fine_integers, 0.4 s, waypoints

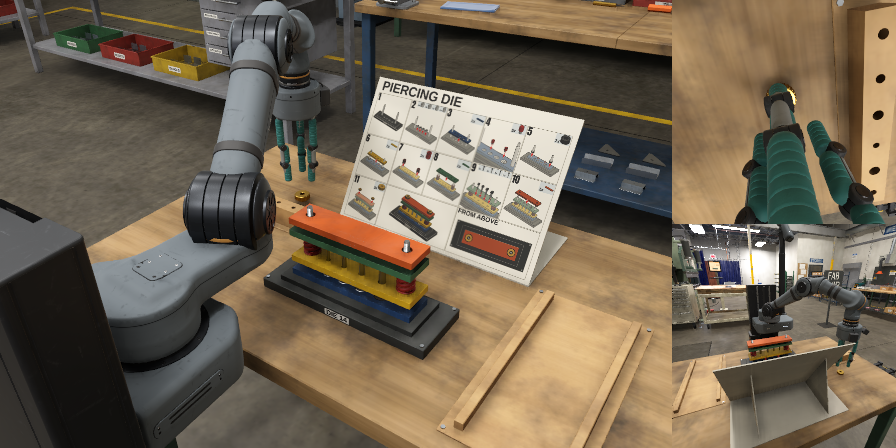R 641 204 72, 1 1 -100, -86 -51 -1, 43. Base. Camera -294 -560 686, 69 50 -53, 57 -82 -3
64135,20418,7214,-27173,15551,-58,4258,0,0,0

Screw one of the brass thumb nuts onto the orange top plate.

64222,20648,1722,-27171,15561,-58,4259,-1,-2,-1
